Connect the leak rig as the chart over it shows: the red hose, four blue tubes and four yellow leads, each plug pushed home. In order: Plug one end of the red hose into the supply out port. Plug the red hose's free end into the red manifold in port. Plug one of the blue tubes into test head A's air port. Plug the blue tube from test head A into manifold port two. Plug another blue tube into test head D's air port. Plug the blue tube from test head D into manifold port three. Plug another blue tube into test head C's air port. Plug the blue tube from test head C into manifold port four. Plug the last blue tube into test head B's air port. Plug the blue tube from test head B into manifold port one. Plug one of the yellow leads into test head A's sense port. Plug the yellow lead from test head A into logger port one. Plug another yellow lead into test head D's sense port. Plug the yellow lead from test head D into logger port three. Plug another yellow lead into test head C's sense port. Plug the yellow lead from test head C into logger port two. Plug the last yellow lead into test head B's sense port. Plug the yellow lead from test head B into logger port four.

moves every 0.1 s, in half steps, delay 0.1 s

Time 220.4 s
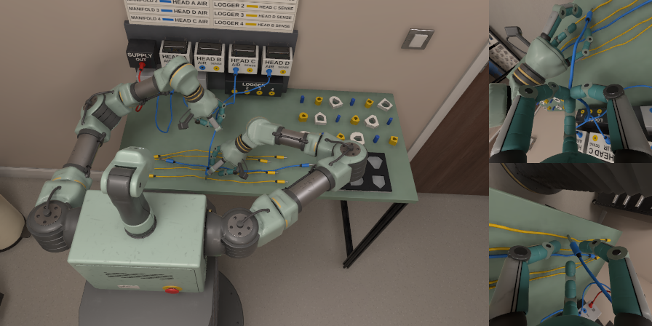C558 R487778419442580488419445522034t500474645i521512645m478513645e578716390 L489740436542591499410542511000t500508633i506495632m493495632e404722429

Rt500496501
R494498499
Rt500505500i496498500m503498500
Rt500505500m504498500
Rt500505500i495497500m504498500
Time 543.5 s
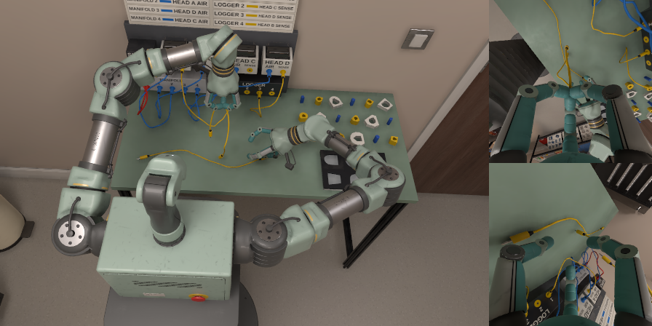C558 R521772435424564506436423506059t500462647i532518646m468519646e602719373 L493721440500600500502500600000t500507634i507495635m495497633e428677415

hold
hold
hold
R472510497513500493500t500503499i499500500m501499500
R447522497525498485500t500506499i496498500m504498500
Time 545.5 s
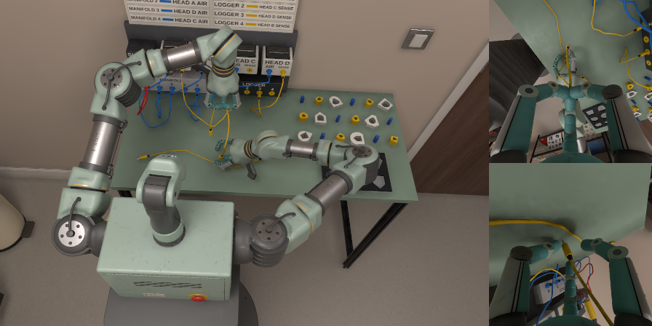C558 R492784436436572527423439481035t500475647i523513647m478513647e590722390 L493721440500600500502500600000t500507634i507495635m495497633e429678416

Rt500505500i496497500m505497500
Rt500505500i495497500m505497500
Rt500505500i495498500m505497500
Rt500505500i495497500m505497500
Rt500505500i495497500m505497500
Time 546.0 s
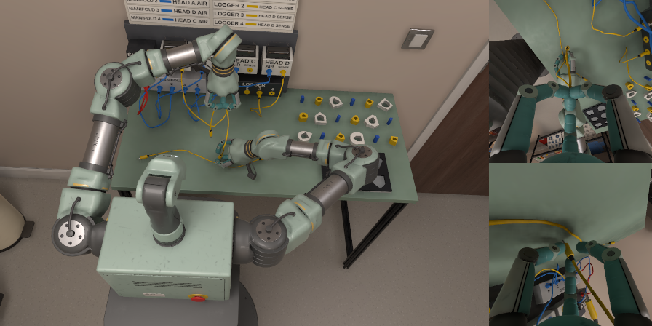C558 R492784436436572527423439481020t500483647i516509647m485509647e590722390 L493721440500600500502500600000t500507634i507495635m495497633e429678416

Rt500505500i495497500m505497500
Rt500506500i495497500m505497500
Rt500502499i497498498m503498498
Rt500505497i492495495m509495495
Rt500509494i487493491m514492491
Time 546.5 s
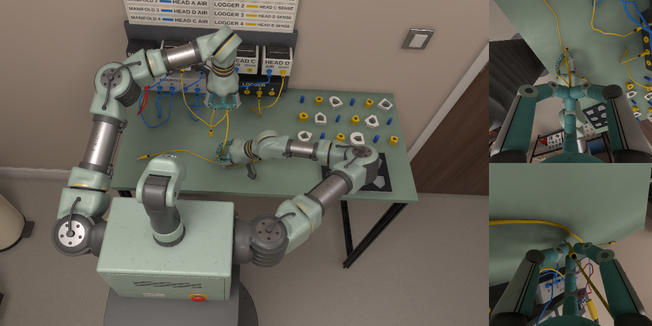C558 R492784436436572527423439481010t500488648i512507648m489506648e590722390 L493721440500600500502500600000t500507634i507495635m495497633e429678416

Rt500511494i486493492m515492491
Rm514493491
hold
hold
hold
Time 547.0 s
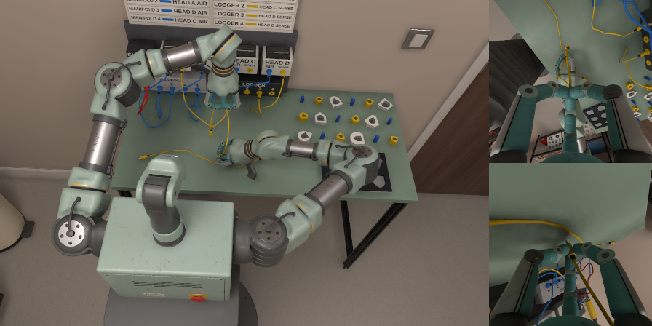C558 R492784436436572527423439481007t500489646i511506646m490505646e590722390 L493721440500600500502500600000t500507634i507495635m495497633e429678416

hold
hold
hold
hold
hold
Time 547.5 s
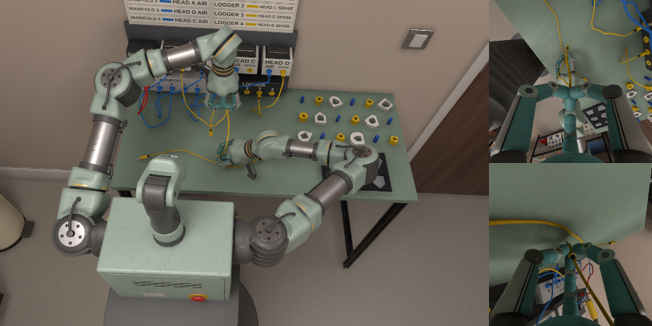C558 R492784436436572527423439481007t500489646i511506646m490505646e590722390 L493721440500600500502500600000t500507634i507495635m495497633e429678416

hold
hold
hold
hold
hold
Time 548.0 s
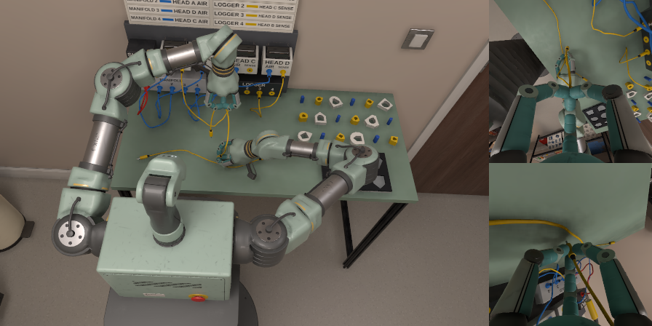C558 R492784436436572527423439481007t500489646i511506646m490505646e590722390 L493721440500600500502500600000t500507634i507495635m495497633e429678416

hold
Ri486494493m514494492
hold
R498496496502500498500 L494498497500500498500
R500480500509496489500 L468502499499494490500
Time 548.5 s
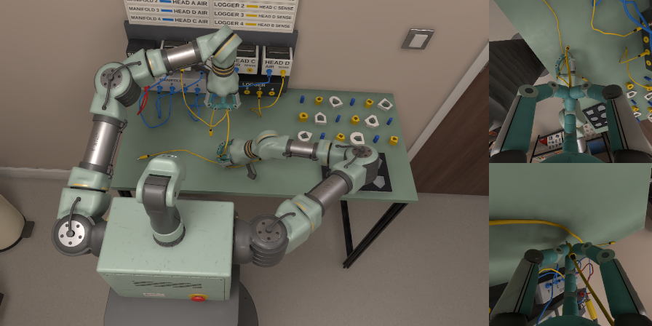C558 R492784436436572527423439481007t500489646i511506646m490505646e590722390 L493721440500600500502500600000t500507634i507495635m495497633e429678416

R505460506518492478500 L436506502498486480500
R507444511523490470500 L414508507497480472500
R508436515527488465500 L406510507497478468500
R511436513527488465500 L412510507495478466500
R513436513527488465500 L418510506495480468500
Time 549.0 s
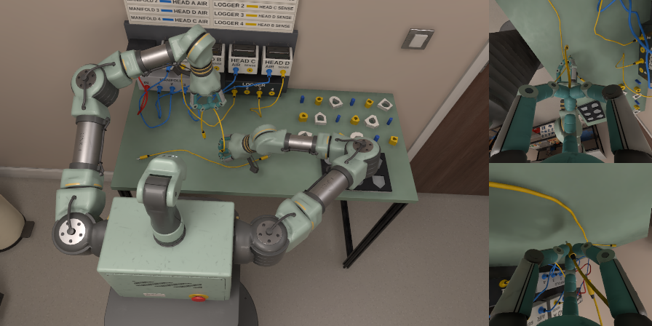C558 R494778437444577532417452471007t500489646i511506646m490505646e589714392 L484723441512599500494501600000t500507634i507495635m495497633e409685420

R515438513527488465500 L424510506493480469500
R513438513527486465500 L426510503493480471500
R510438517527486465500i485495492m514495492 L436512504491480473500
R506438519529486465500 L448510505490480479500
R502438524529488465500 L469510507491480487500
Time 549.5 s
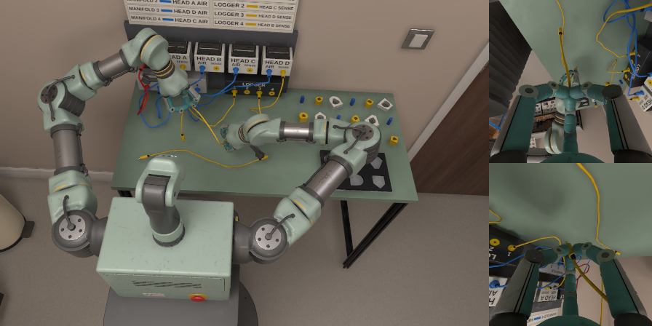C558 R498763442463581545412485455007t500490646i511506646m490506646e585701395 L466726443537593499478510597000t500507634i507495635m495497633e385700419

R501442528527488467500e462440518 L487508507491480495500
R501444530527488467500 L499508506492482499500
R503446530527488465500 L503508506490482501500
R503444528527488465500 L502510504490482501500
R503444528527488465500 L502510504492480501500
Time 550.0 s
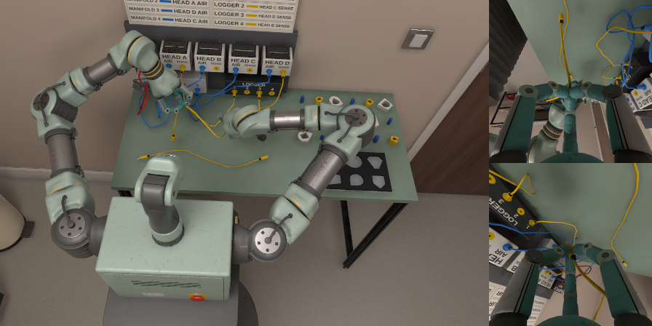C558 R499751448479578559417518447007t500490646i511506646m490506646e578688398 L462728445543590498465518592000t500507634i507495635m495497633e380705418

R505448530529486465500 L507510505492480501500e515516507
R507454533529486465500 L513508505492480501500
R514468537527486465500 L521508506492480501500
R522476542527488467500 L529508505492480501500
R528488543527488467500 L537510504492480499500
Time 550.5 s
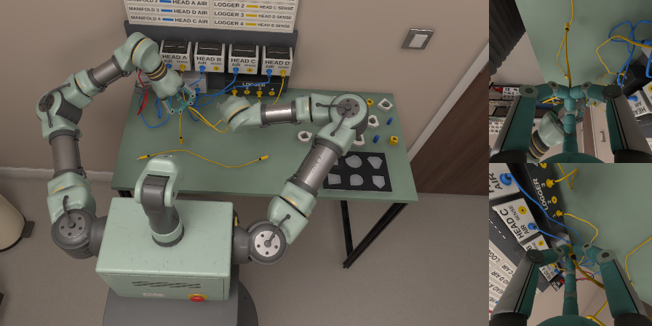C558 R500740456491568573432549446007t500490646i511506646m490506646e572681399 L464731447542591499452524584000t500507634i507495635m495497633e383707419

R532496543529488467500 L541510504490480499500
R535504545529488465500 L545510504492480499500
R535506547529488465500 L547510503492482501500
R537504549529488465500 L548510501492482501500
R537502547527486467500 L548510501492480501500
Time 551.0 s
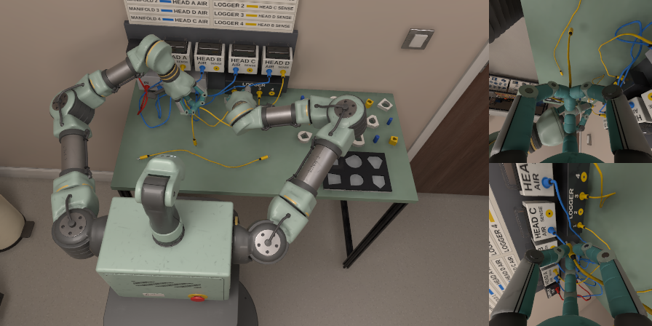C558 R507739466499555584451573452007t500490646i511506646m490506646e572685401 L472733448543590499441529575000t500507634i507495635m495497633e391709421

R535504547527488467500 L544510502492480499500
R529508549525488469500 L543508504492480499500
R520514554523490472500 L532504503490480499500
R512518559521490474500 L524500502490480501500
R502522562518492478500e480530524 L514498499492480501500
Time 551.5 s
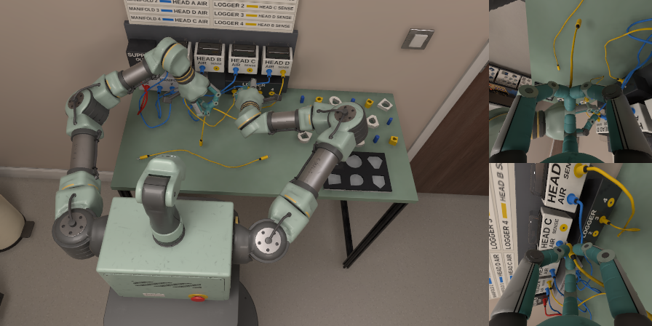C558 R514741477502537593475590465007t500490646i511507646m490506646e574692402 L482736449543590499431533564000t500507634i507495635m495497633e399711423

R496524563514492482500e471526527 L506496497492482501500
R494516545t500508496m515495492 L500496496494488499500
hold
R498498504502500498500
hold
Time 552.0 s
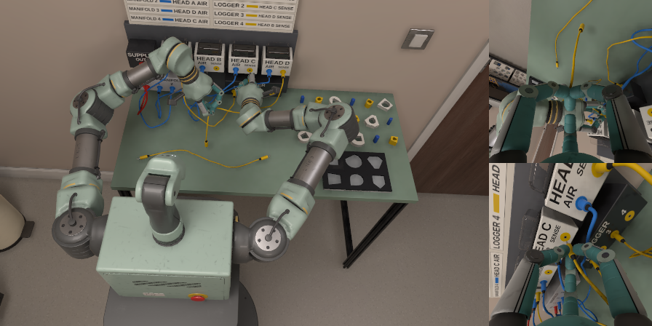C558 R515746490501527596490596474007t500490646i511507646m490506646e570697406 L485736449543590499423537552000t500507634i507495635m495497633e402711424

hold
R498498496
hold
hold
hold
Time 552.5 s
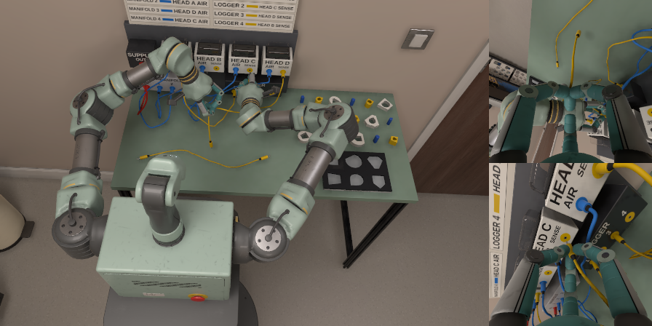C558 R515746490502526597490596474007t500490646i511507646m490506646e570697406 L485736449543590499423537552000t500507634i507495635m495497633e402711424

hold
hold
hold
hold
hold
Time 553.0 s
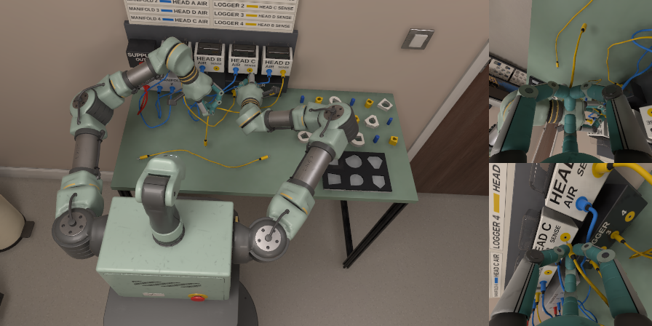C558 R515746490502526597490596474007t500490646i511507646m490506646e570697406 L485736449543590499423537552000t500507634i507495635m495497633e402711424

Rt500507496i484494491
hold
hold
hold
hold
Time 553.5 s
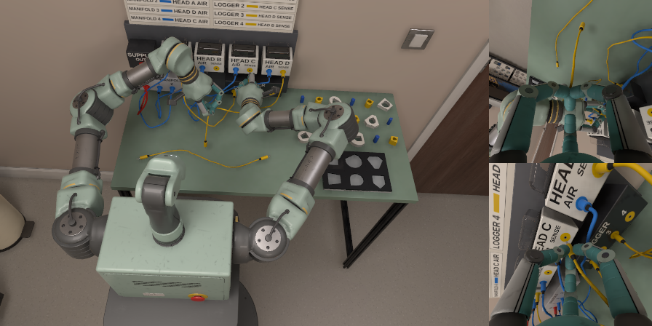C558 R515746490502526597490596474007t500490646i511507646m490506646e570697406 L485736449543590499423537552000t500507634i507495635m495497633e402711424

hold
hold
hold
hold
hold
